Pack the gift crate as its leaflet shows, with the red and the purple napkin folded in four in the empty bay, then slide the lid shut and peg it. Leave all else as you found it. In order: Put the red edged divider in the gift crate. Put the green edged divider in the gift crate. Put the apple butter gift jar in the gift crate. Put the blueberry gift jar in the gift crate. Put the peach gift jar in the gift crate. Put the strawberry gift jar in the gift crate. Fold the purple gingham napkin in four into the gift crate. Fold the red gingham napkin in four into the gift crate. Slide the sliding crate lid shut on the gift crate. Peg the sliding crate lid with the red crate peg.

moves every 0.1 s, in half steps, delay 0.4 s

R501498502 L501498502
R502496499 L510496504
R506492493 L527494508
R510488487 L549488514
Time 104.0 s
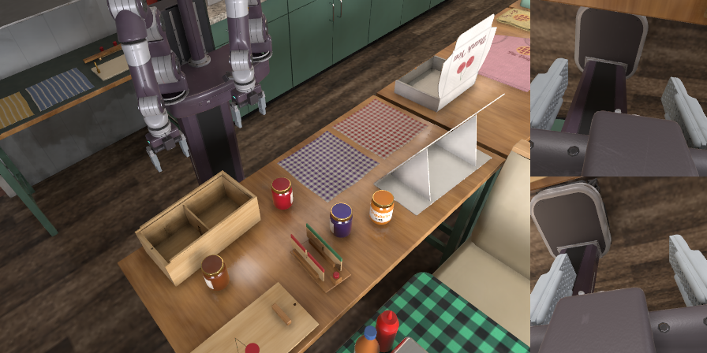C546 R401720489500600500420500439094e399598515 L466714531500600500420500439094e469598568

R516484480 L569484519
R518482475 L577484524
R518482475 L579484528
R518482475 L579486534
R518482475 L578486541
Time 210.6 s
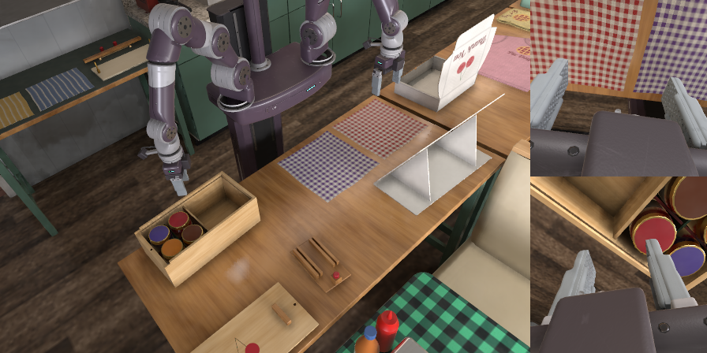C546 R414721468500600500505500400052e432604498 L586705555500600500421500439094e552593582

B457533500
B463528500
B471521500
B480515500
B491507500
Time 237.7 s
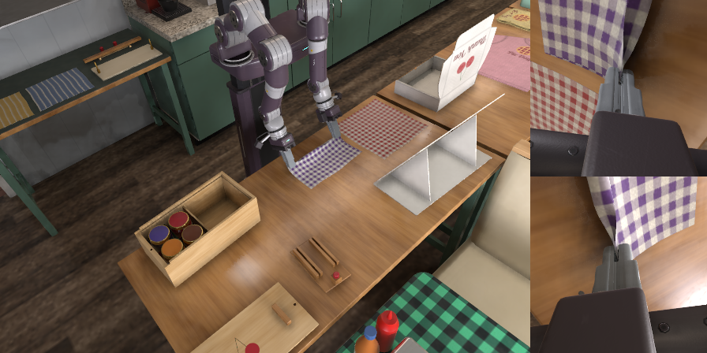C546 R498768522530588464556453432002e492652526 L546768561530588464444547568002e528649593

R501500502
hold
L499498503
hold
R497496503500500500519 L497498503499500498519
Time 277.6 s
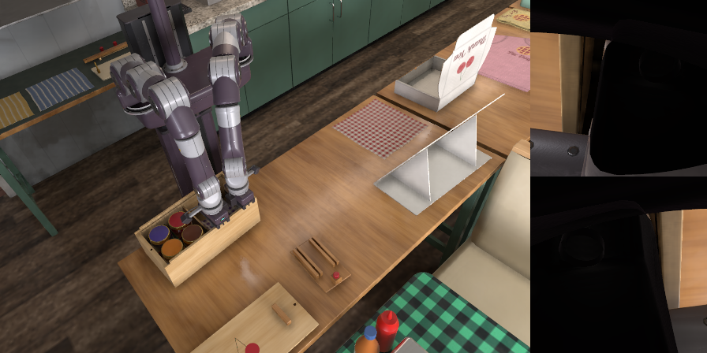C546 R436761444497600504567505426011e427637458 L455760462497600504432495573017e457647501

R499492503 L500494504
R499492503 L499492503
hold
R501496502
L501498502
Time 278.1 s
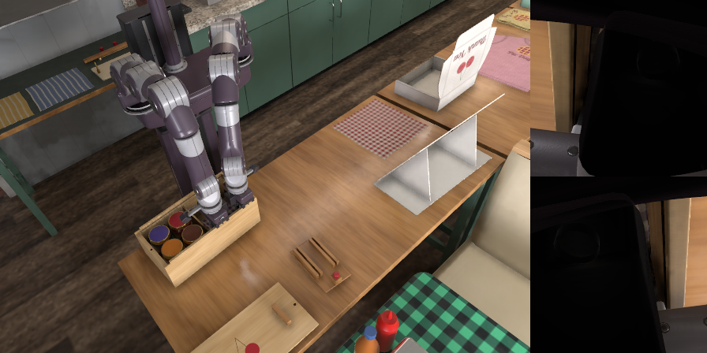C546 R436760445497600504567505426020e426635458 L455759463497600504432495573020e456646501

hold
R502496504 L501496502
R502488504 L501486502497500499500
R499474503497500499500 L501474502
R497458503497500497500 L500460504497500497500
R495446504497500497505 L498448505497500497504
R495442504497500499500 L496446506498500496500
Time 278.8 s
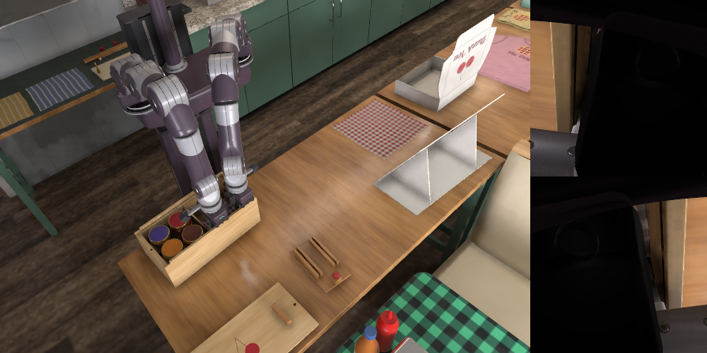C546 R436759445497600504567505426020e426634459 L455759463497600504432495573020e456644501

R495442504497500499500 L495446509
R493442503 L496446510497500499500
R492444506499500498505 L496448512497500499506
R490446508 L497448514
R489452511500500500505 L501452519502500499505
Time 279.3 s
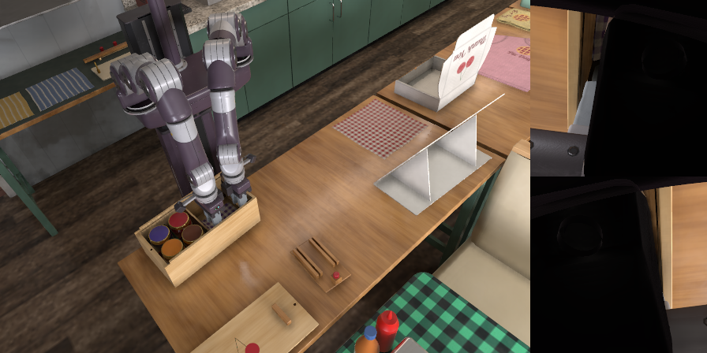C546 R435746445499600501568502426025e423620462 L454746463499600501432499573024e455631504

R490460513 L506458526
R491464515500500500506 L509460531500500500506
R493470518500502500500 L512466534500502500500
R491474521 L513470536
R494480516 L511480530
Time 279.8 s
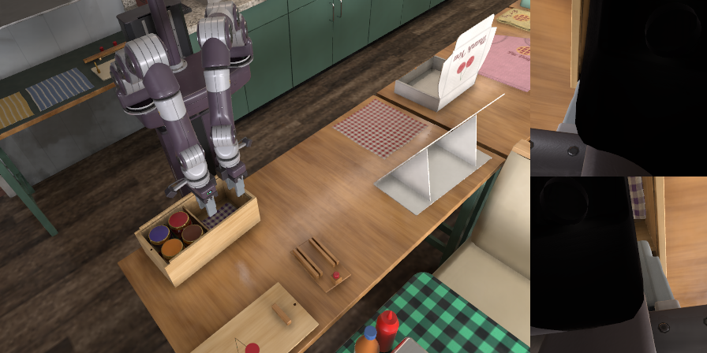C546 R432732447500600500568500426035e418608467 L454733467500600500432500573035e454618510

R498486510 L508490518
L506496508
R501498502501502502505 L502498504500502500505
hold
R499498503500500500497 L499498503500500500497
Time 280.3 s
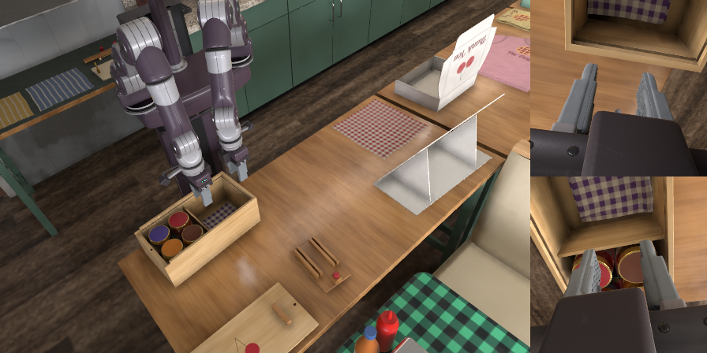C546 R430725451500600500567500426041e416602471 L457725475500600499433501574041e456610515

hold
hold
hold
hold
B500504500
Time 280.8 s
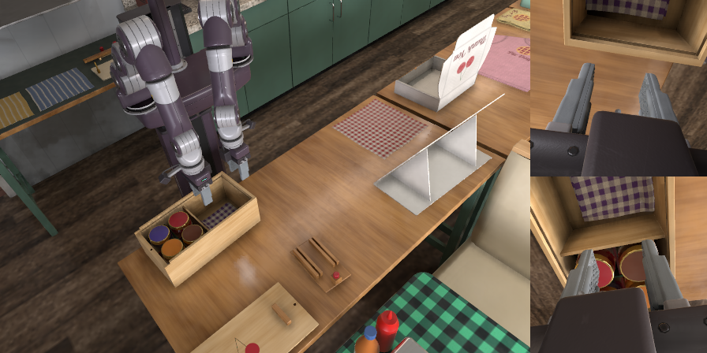C546 R430725451500600500566500425043e416602471 L457725475500600500433500575043e456610515

L502498504 B500511500
B500520500
R506496508 B500528500
B500535500
B500541500
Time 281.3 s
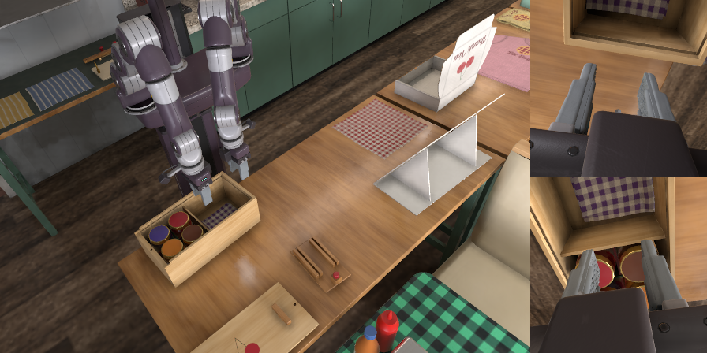C546 R430725451500600501566500425043e416602471 L458725475500600500433500575043e457610515

L498498501 B500549500
B500554500
B500558500
B500563499
B500566499
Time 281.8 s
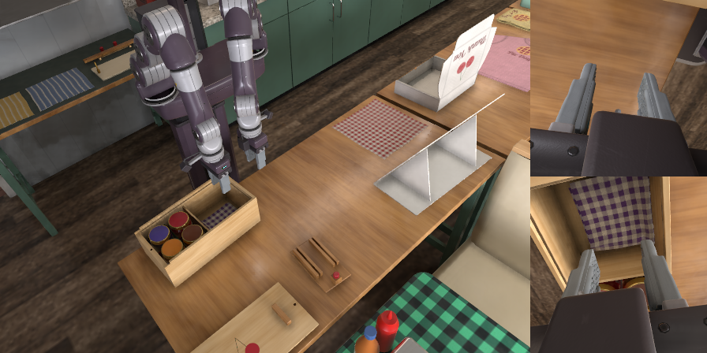C546 R448725464500600501566500425043e434602485 L475725489500600500433500575043e475610529

B500567500
B500569500
B500569500
B500568500
B500568500
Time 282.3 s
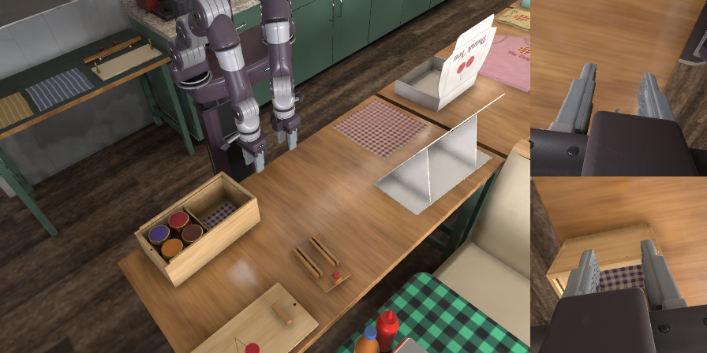C546 R476725486500600500566500425043e462602506 L503725510500600500433500575043e502610550

B500564500
B500562500
B500557500
B500552500
B500546500
